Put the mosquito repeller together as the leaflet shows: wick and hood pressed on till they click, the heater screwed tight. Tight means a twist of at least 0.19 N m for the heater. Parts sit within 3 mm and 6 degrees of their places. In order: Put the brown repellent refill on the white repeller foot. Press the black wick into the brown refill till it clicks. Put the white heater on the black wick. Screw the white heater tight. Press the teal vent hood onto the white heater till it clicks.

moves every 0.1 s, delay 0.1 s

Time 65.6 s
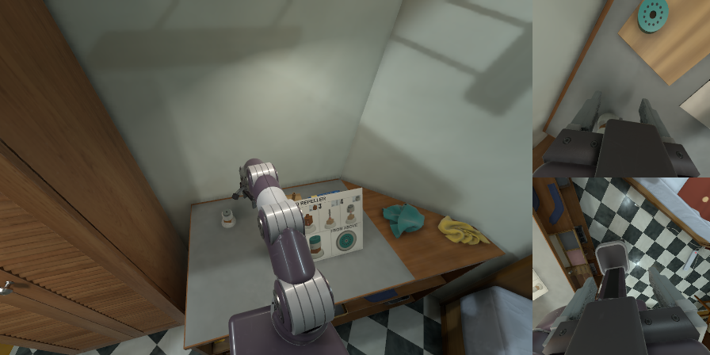C543 R597629212500600500522500402094e541539191 L482702418499599513573510432069e499605356 E577543

L541512526506461493500
L539511524506461492500
L536510520506465492500
L532508516505472494500
L526508513503483496500
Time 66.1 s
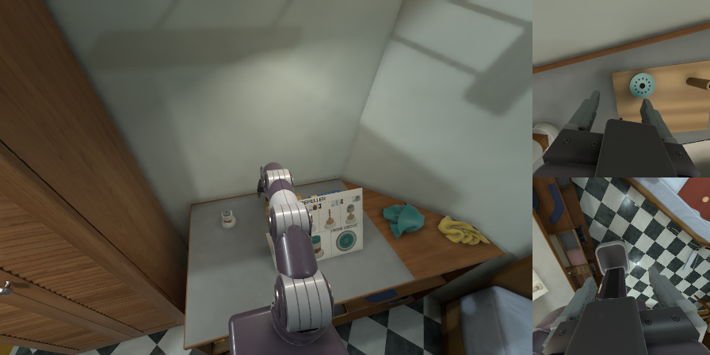C543 R597629212500600500522500402094e541539191 L503708431499598522600503493074e510615360 E577543

L519507511502492498500
L511504506
hold
L500499499
hold
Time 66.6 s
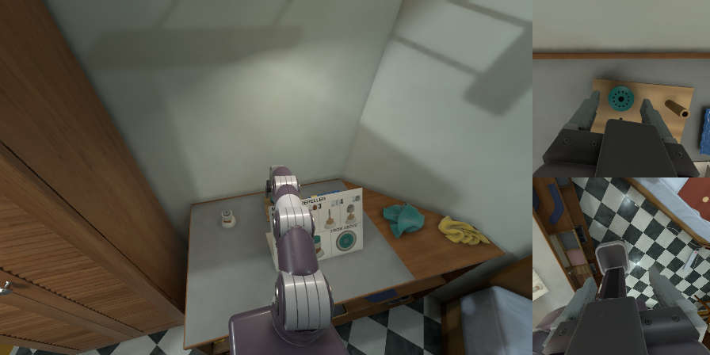C543 R597629212500600500522500402094e541539191 L510711435499597523600500505074e513620361 E577543

hold
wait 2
L499499499
L498499499
hold
hold
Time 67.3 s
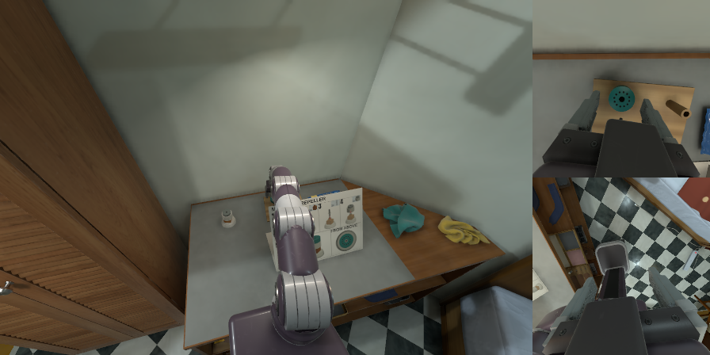C543 R597629212500600500522500402094e541539191 L509711435499597524600500504074e513620361 E577543

L500500499500500500493
L501506499
L502513499501500499500
L502515499
L500512499
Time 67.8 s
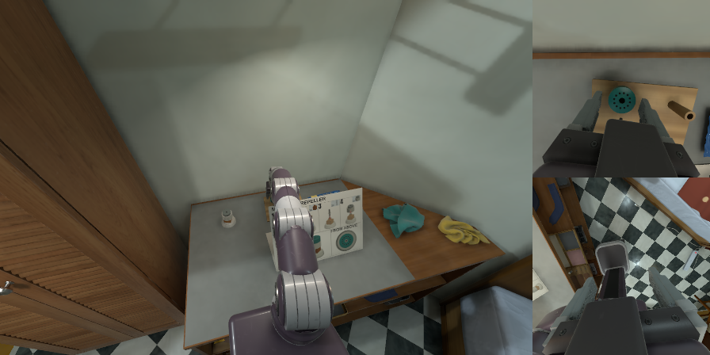C543 R597629212500600500522500402094e541539191 L510715435499597524600500504067e513625361 E577543

L500506499
hold
L500499499
L500499499500500500496
hold
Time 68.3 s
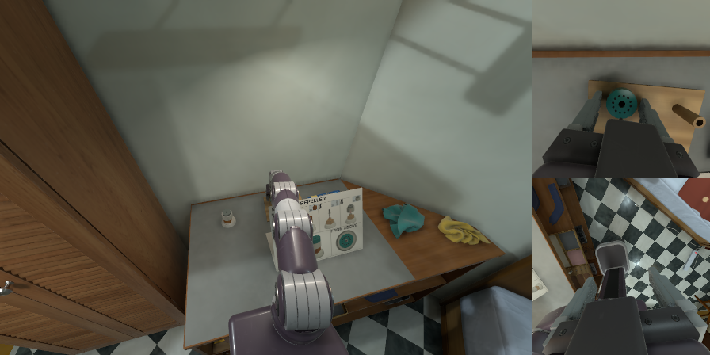C543 R597629212500600500522500402094e541539191 L510718435500597524600499504066e513627361 E577543

hold
hold
L500498499500500500468
hold
hold
